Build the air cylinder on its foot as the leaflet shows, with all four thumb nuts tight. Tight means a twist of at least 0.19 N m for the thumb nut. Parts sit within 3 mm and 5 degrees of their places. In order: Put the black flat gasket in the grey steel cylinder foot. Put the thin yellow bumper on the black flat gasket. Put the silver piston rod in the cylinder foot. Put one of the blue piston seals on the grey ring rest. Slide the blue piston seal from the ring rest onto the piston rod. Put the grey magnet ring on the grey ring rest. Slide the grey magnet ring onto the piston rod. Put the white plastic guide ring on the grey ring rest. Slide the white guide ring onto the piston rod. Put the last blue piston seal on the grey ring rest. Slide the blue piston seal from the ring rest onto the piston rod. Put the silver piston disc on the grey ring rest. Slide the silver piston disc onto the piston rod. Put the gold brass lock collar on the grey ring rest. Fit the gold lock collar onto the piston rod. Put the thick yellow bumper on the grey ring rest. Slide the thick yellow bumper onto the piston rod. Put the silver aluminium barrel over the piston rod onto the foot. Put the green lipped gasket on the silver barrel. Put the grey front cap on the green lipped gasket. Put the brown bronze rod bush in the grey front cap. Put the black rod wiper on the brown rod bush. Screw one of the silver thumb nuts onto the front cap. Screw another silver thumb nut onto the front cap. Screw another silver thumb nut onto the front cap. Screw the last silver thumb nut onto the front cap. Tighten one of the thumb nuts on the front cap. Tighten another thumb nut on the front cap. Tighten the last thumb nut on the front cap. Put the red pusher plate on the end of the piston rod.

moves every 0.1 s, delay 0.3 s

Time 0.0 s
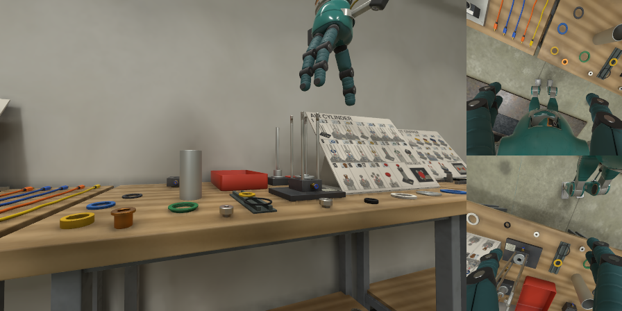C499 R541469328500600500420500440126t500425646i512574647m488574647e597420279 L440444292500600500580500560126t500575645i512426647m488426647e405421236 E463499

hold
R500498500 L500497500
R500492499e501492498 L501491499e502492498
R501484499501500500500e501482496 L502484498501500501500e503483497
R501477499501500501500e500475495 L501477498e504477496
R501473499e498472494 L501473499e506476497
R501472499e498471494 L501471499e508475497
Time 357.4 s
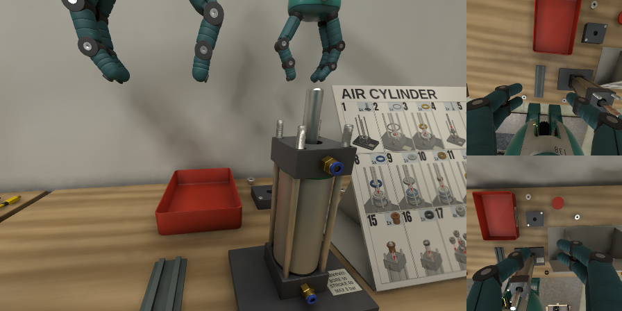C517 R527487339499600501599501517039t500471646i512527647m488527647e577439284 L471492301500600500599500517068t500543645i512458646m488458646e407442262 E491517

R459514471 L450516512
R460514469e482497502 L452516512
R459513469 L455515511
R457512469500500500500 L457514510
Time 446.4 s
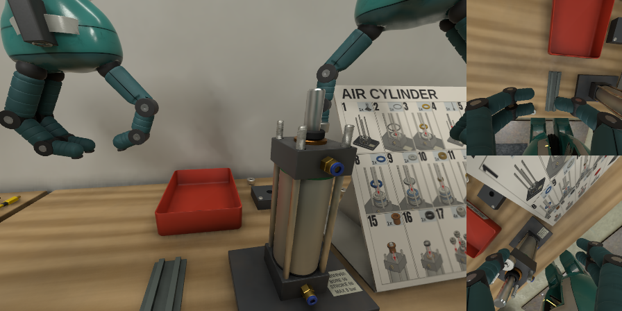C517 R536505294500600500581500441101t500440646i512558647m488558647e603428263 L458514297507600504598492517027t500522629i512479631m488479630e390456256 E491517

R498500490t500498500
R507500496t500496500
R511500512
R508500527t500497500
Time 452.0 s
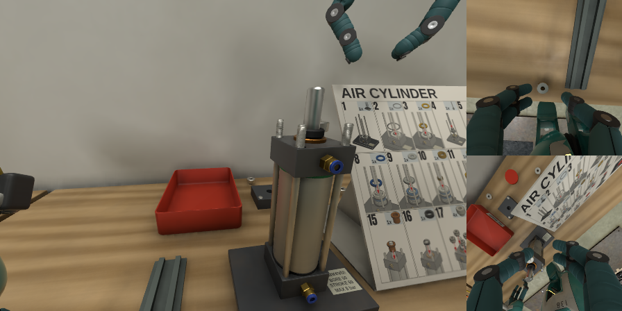C517 R539483312500600500582500442026t500477644i512520645m488520645e597424264 L460546258500600501599500515039t500531646i512475647m488475647e386471255 E491517

R508502547501498500500 Lt500489498i500505499m500505499
R510507547501497500500 Lt500500501i500496501m500496501
R512515546501497500500 Li500496501
R514524545501497500500
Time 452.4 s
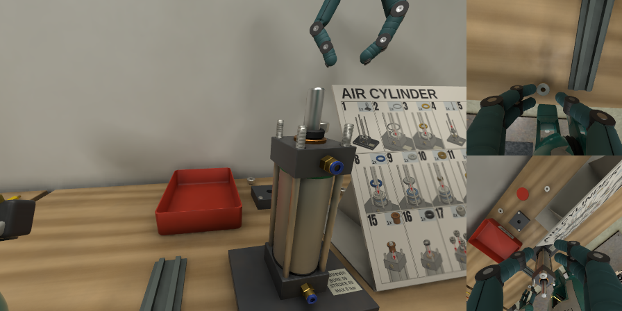C517 R542483331500600499583499444032t500475645i512524646m488524646e588428273 L460549258500600501599500515028t500524645i512480646m488479646e387473255 E491517

R517533539501497500500
R518539531501497500500
R518543521501497500500e496522510
R518545512
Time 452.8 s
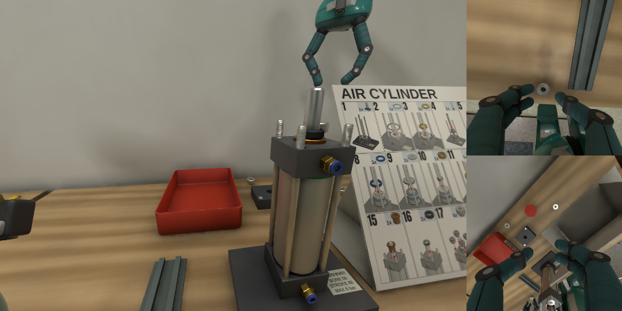C517 R548493350500600499585500448033t500474645i512524646m488524646e579438283 L460549258500600501599500515032t500525645i512476647m488476646e387473255 E491517

R517545503501499500500
R515545497
R512541493501499500500
R510537491
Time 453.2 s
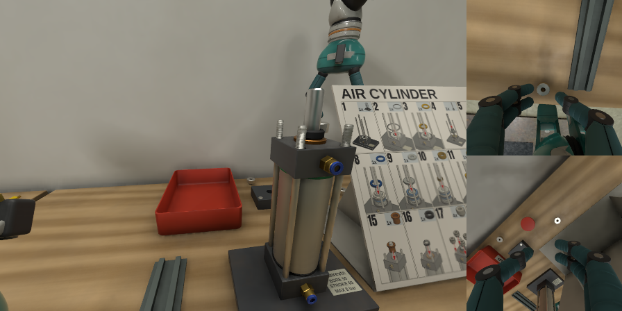C517 R556512356500600499587500450033t500474645i512524646m488524646e580448286 L460549258500600501599500515032t500526645i512476647m488476646e387473255 E491517

R509531490500500500500
R508527491
R507522492
R505518493
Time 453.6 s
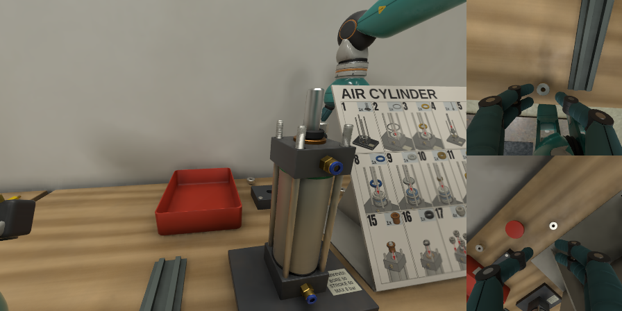C517 R560528353500600500587500451033t500474645i512524646m488524646e587453285 L460549258500600501599500515032t500526645i512476647m488476646e386473255 E491517

R503510496
hold
R499500500
hold
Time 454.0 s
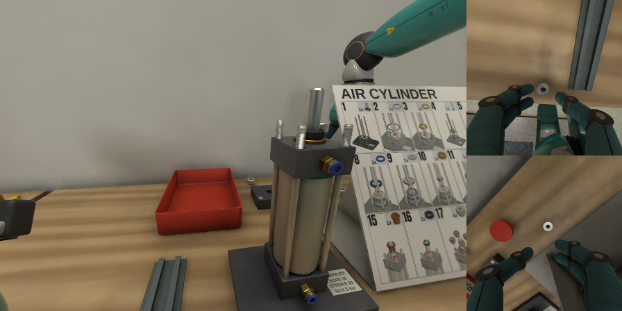C517 R563536350500600500587500451033t500474645i512524646m488524646e590456284 L460549258500600501599500515032t500526645i512476647m488476646e386473255 E491517

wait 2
R500500500 L500500499
L500499498
R500501500
hold
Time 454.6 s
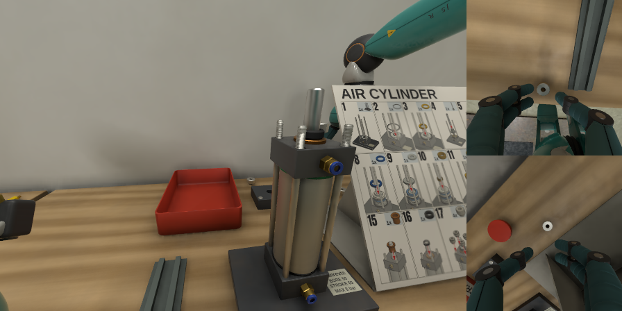C517 R562536350500600500587500451033t500474645i512524646m488524646e590456284 L460549258500600501599500515032t500526645i512476647m488476646e386473255 E491517

hold
hold
L500504502
L500508503500500501500
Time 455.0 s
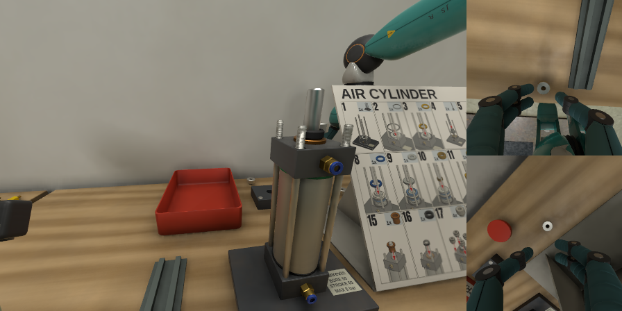C517 R562536350500600500587500451033t500474645i512524646m488524646e590456284 L460549257500600501599500515032t500526645i512476647m488476646e386473255 E491517

L500510502
L500509501
L500508500
L500507500
L500506500
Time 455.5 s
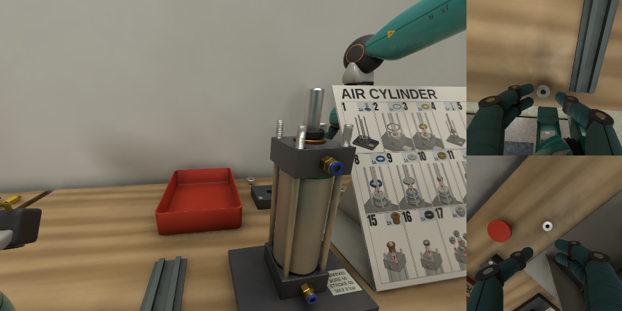C517 R563536350500600500587500451033t500474645i512524646m488524646e590456284 L459552258499600501599501515032t500526645i512476647m488476646e387476256 E491517

L500505499
hold
L499501500
hold
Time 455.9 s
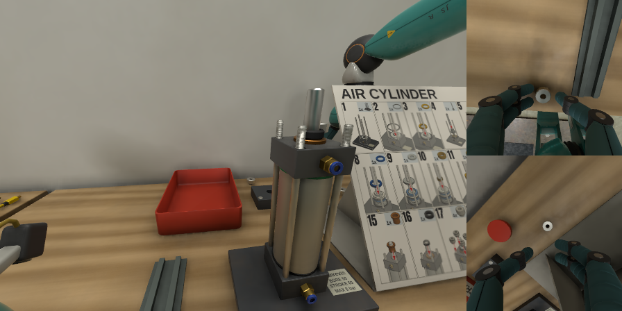C517 R562536350500600500587500451033t500474645i512524646m488524646e590456284 L460555258499600501599500515032t500526645i512476647m488476646e387478256 E491517

hold
L501500501t500497500i500505500m500504500
L501500501499500500500t500496500
Lt500496500i500505500m500505500
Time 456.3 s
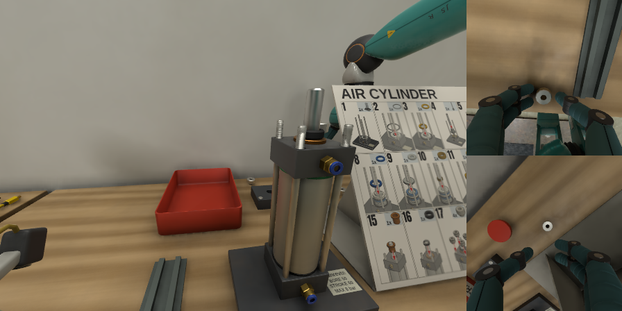C517 R562536350500600500587500451033t500474645i512524646m488524646e590456284 L459555258499600501599500515032t500526645i512476647m488476646e387478256 E491517

Lt500496500i500505500m500505500
Lt500496500i500505500m500505500
Lt500496500i500506500m500505500
Lt500496500i500506500m500505500
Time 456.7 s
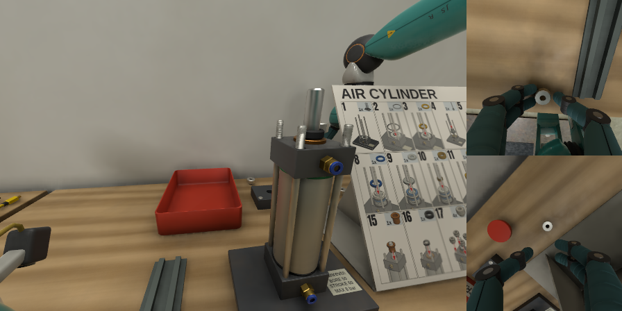C517 R563536350500600500587500451033t500474645i512524646m488524646e590456284 L460555258499600500599501515023t500521645i512482647m488481646e387478256 E491517

Lt500499500i500502499m500501500
Lt500496498i500504498m500503498
Lt500492497i500506497m500505498
Lt500491497m500506498
L499500500t500491497i500507498
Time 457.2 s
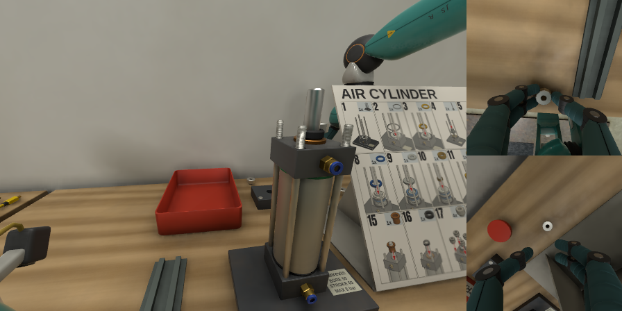C517 R563536350500600500587500451033t500474645i512524646m488524646e590456284 L459555258499600500599501515018t500519646i512485647m488484647e387478256 E491517

Lm500506498
L500500500
hold
hold
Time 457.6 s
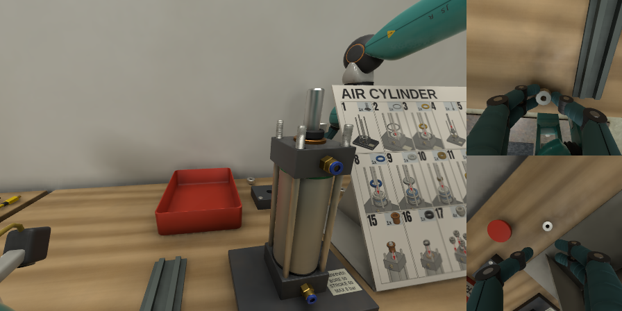C517 R562536350500600500587500451033t500474645i512524646m488524646e590456284 L459555258499600500599501515016t500518645i512485647m488484646e387478256 E491517

hold
L500496500
L500491500
L501487501500501500500
L502486502500503500500
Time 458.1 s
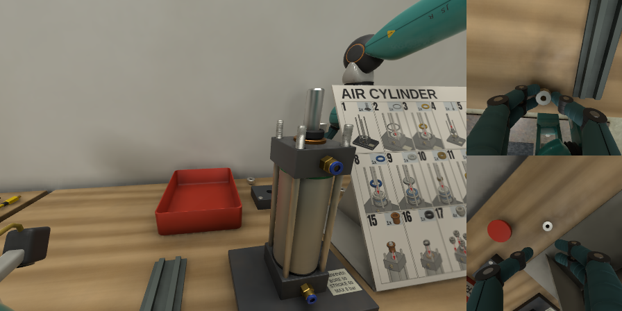C517 R562536350500600500587500451033t500474645i512524646m488524646e590456284 L459555258499600500599501515016t500518645i512485647m488484646e387477256 E491517

L504484502500504500500
L506482503500506500500
L508480506500508500500
L509480508500509500500
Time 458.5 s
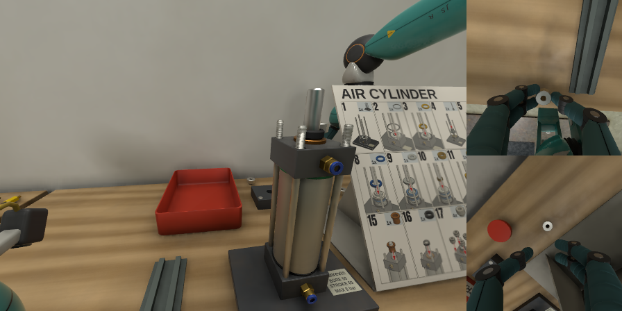C517 R563536350500600500587500451033t500474645i512524646m488524646e590456284 L460550259499600500599501512016t500518645i512485647m488484646e388473256 E491517

L511478509500510500500e509483506
L512477509500512500500e510482507
L513475510500513500500e511483507
L513475510500514500500e511485507
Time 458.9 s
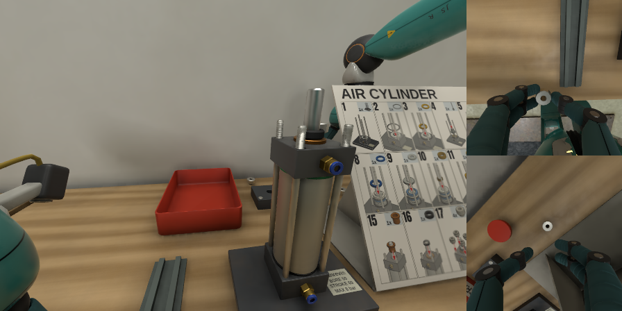C517 R563536350500600500587500451033t500474645i512524646m488524646e590456284 L463541261499600500600501500016t500518645i512485647m488484646e391467259 E491517

L514473512500516500500
L515472513500518500500
L518470515500520500500
L520469517500521500500
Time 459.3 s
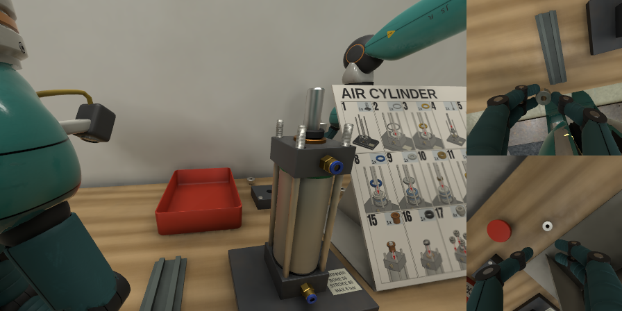C517 R563536350500600500587500451033t500474645i512524646m488524646e591456284 L469530266499600500598501480016t500518645i512485647m488484646e396460261 E491517

L523467518500523500500
L524466518500524500500
L526466520500525500500
L527466522500526500500
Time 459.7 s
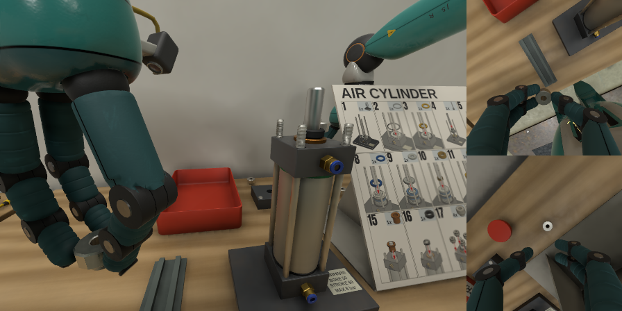C517 R562536350500600500587500451033t500474645i512524646m488524646e591456284 L477516272500600500587500451016t500518645i512485647m488484646e404454265 E491517

L529466525500527500500
L532467527500526499500
L533471526500524499500
L532475524501522500500
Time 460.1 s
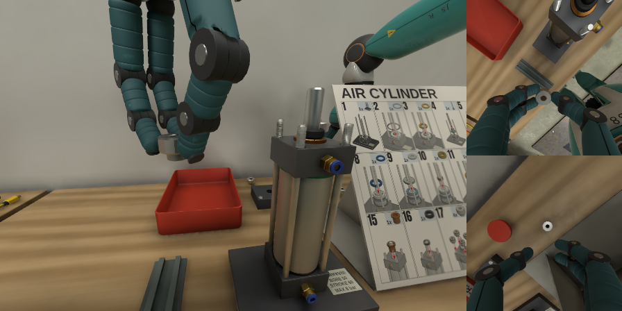C517 R563536350500600500587500451033t500474645i512524646m488524646e591456284 L489501281500600500562500422016t500518645i512485647m488484646e418449269 E491517

L530483523501518500500
L527493521501515500500
L518509514501510500500
L508520507501505500500
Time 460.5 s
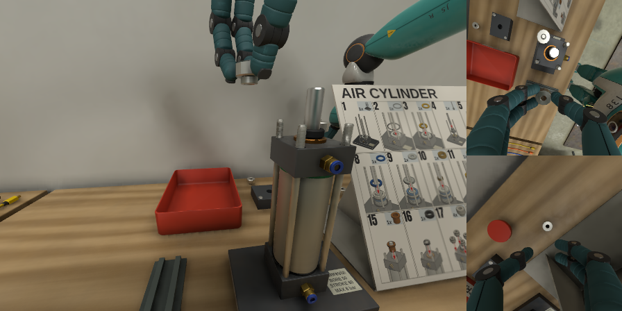C517 R562536350500600500587500451033t500474645i512524646m488524646e591456284 L503489292500600500532500405016t500518645i512485647m488484646e435445271 E491517

L501523503
L500520501
L500512500
hold
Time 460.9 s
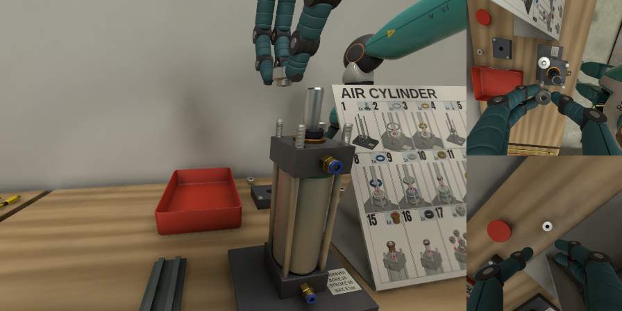C517 R562536350500600500587500451033t500474645i512524646m488524646e591456284 L509494298500600500520500402016t500518645i512485647m488484646e440449273 E491517

hold
L499500500
hold
hold
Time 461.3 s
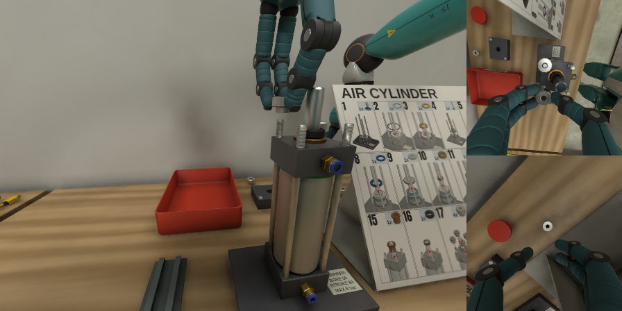C517 R562536350500600500587500451033t500474645i512524646m488524646e591456284 L509498298500600501520501402016t500518645i512485647m488484646e440451273 E491517

L500500501
hold
L500501501
hold
hold
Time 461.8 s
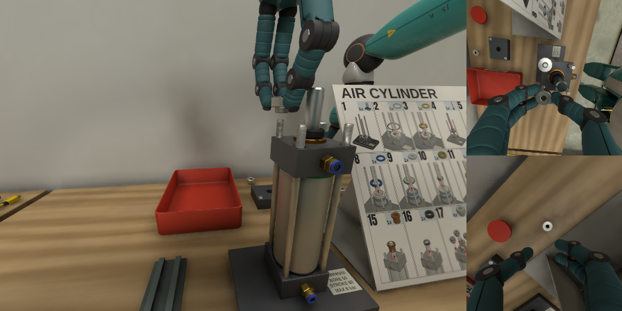C517 R563536350500600500587500451033t500474645i512524646m488524646e591456284 L509498298500600500520500402016t500518645i512485647m488484646e440451273 E491517

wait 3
L500500499499500500500
L500501500
L500502500
L500504500
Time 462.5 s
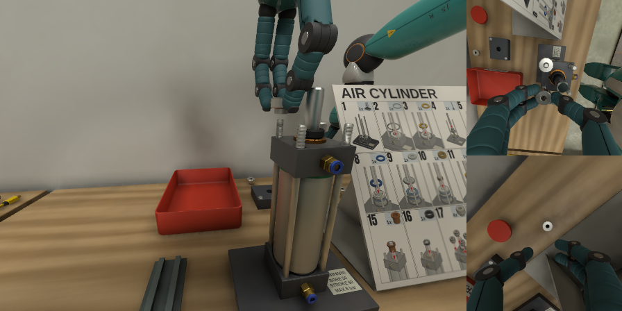C517 R562536350500600500587500451033t500474645i512524646m488524646e591456284 L509499298500600500520500402016t500518645i512485647m488484646e440451273 E491517

L500505500
L500506500
L500505500
L500505500
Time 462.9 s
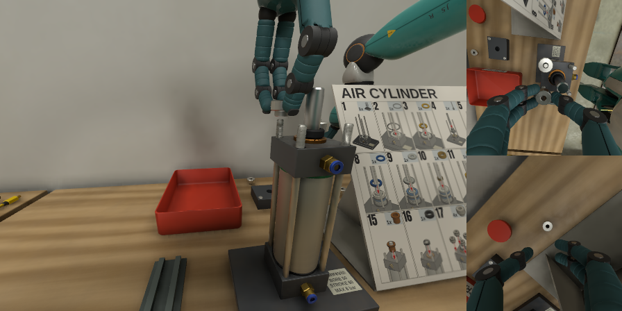C517 R562536350500600500587500451033t500474645i512524646m488524646e591456284 L509500298500600500520500402016t500518645i512485647m488484646e440452273 E491517

L500505500
L499506500
L499504500
hold
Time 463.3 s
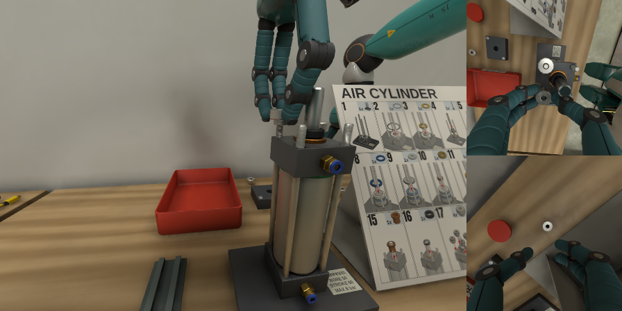C517 R562536350500600500587500451033t500474645i512524646m488524646e591456284 L509502298500600500520500402016t500518645i512485647m488484646e439453274 E491517

hold
L500500499500515500500
L500500499500530500500
L500500500500536500500
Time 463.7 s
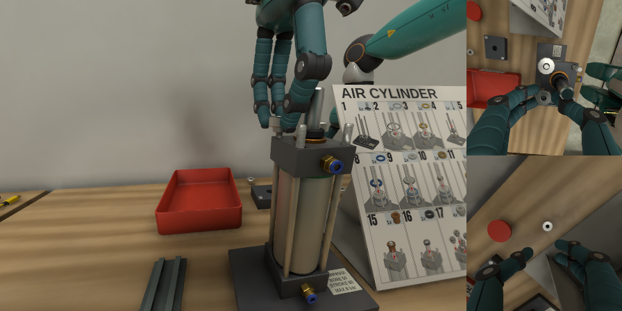C517 R562536350500600500587500451033t500474645i512524646m488524646e591456284 L509504298500600500520500402016t500518645i512485647m488484646e439454274 E491517

L500500500500537500500
L500500500500537500500
L500500499500536500500
L500500500500536500500
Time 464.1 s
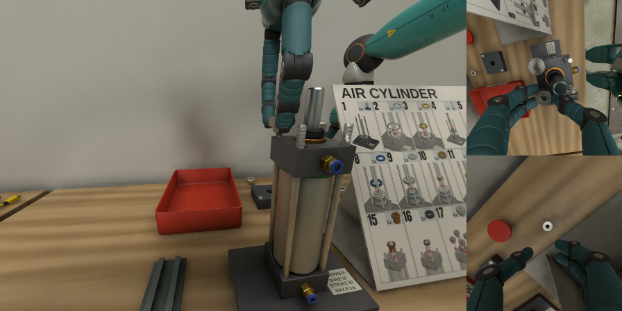C517 R563536350500600500587500451033t500474645i512524646m488524646e591456284 L509504298500600500478500403016t500518645i512485647m488484646e439455274 E491517

L500500500500534500500
L500500500500521500500
L500499500500508500500
hold
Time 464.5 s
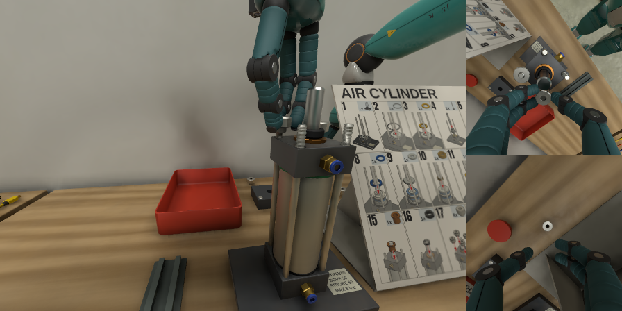C517 R563536350500600500587500451033t500474645i512524646m488524646e591456284 L509504298500600500430500428016t500518645i512485647m488484646e439457274 E491517

hold
L500500500500499500500t500493497
L500500500500496500500t500496499i500503499m500503499
L500500501500493500500t500501500i500499500m500499500
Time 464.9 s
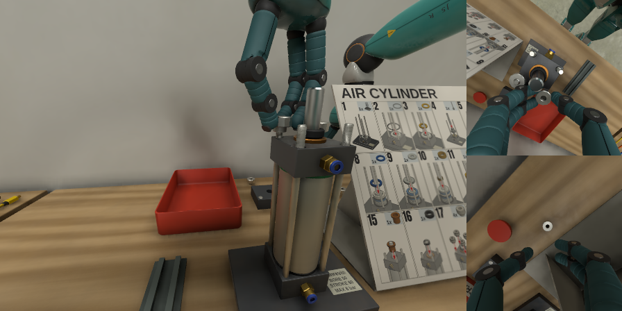C517 R563536350500600500587500451033t500474645i512524646m488524646e591456284 L509503298500600500421500438016t500518645i512485647m488484646e439457274 E491517

L500500503500485500500t500502500i500498500m500498500
L501499505500478500500t500503500i500497500m500497500
L503499509500475500500t500503500i500496500m500496500
L504499513500475500500t500507500i500489500m500491500
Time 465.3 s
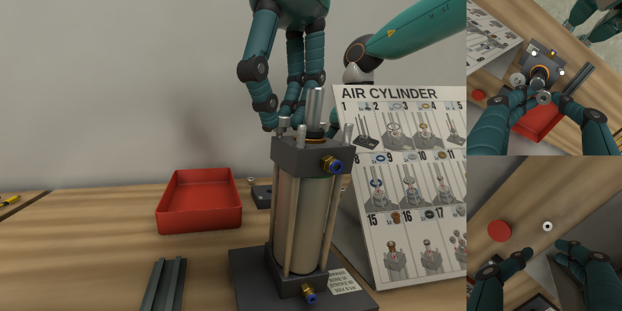C517 R563536350500600500587500451033t500474645i512524646m488524646e591456284 L509503299500600500427500432019t500519645i512484647m488483647e439457274 E491517

L505499516500478500500t500515499i500482500m500484500
L507500519501483500500t500521498i500477500m500478500
L508501517501491499500t500527496i500474499m500474500
L508501513t500527496i500475500m500475500
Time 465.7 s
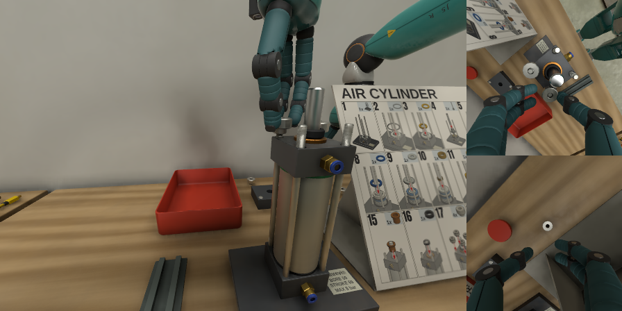C517 R563536350500600500587500451033t500474645i512524646m488524646e591456284 L510503302500600499456499410039t500533647i512477647m488477647e443456274 E491517

L502501509t500522496i500483499
L494500507t500507499
L492500508t500492502
L494501510t500488504i500499500
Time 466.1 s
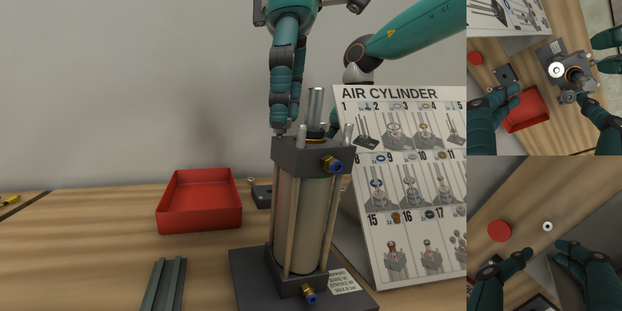C517 R562536350500600500587500451033t500474645i512524646m488524646e591456284 L512503309501600500467500406102t500566643i512447647m488447647e447456274 E491517

L498501511t500491503
L503500511t500494502
L507500511t500493502
L511500509t500492502
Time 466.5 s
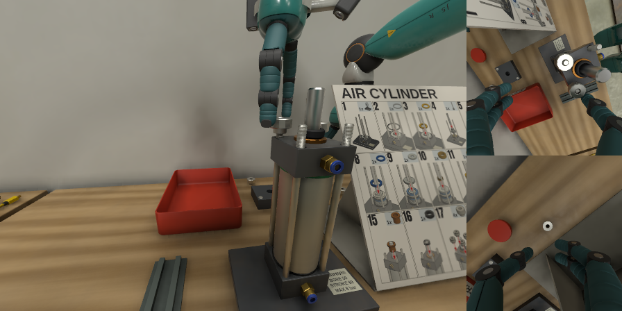C517 R563536350500600500587500451033t500474645i512524646m488524646e591456284 L510503312501600500467500406105t500564644i512442647m488442647e447456274 E491517

R501500500 L515500504t500491501
L518500498
L517500493
L512499492t500502500
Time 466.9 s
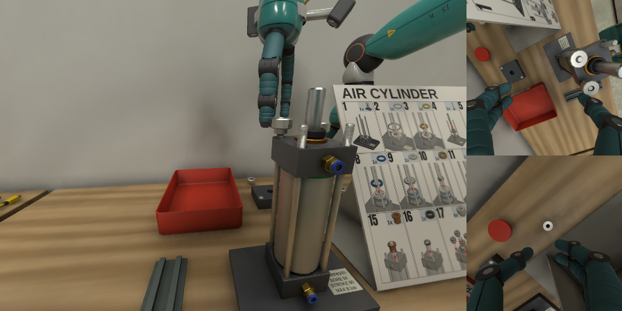C517 R563536350500600500587500451033t500474645i512524646m488524646e591456284 L512504317500600500466500406100t500559646i512442647m488442647e453456273 E491517

L508500500t500503500
L503500508t500505499
L488500511
L474500508
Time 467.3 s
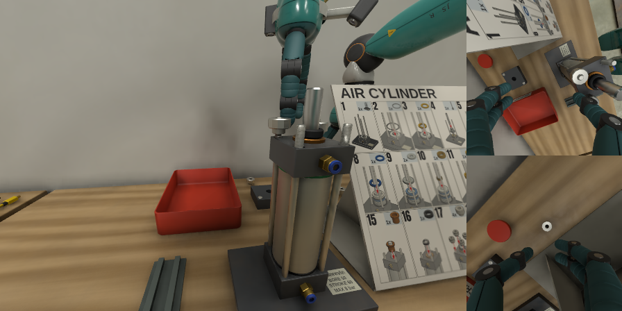C517 R563536350500600500587500451033t500474645i512524646m488524646e591456284 L517503315500600500466500406095t500554646i512442647m488442647e458456272 E491517

L470500493t500501500
L478500475t500501500
L498501469
L515502474
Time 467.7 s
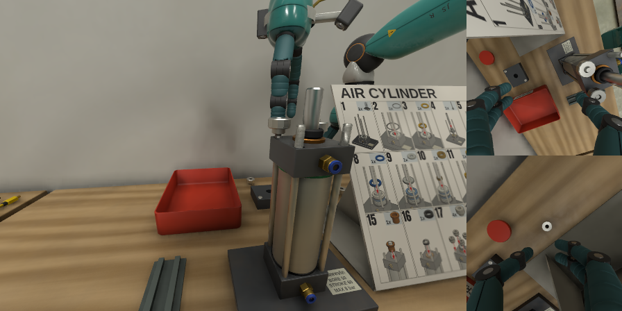C517 R563536350500600500587500451033t500474645i512524646m488524646e591456284 L511504318500600500467500406099t500558645i512442647m488442647e449456274 E491517

L517501489
L510499503
L499500508
L493501507
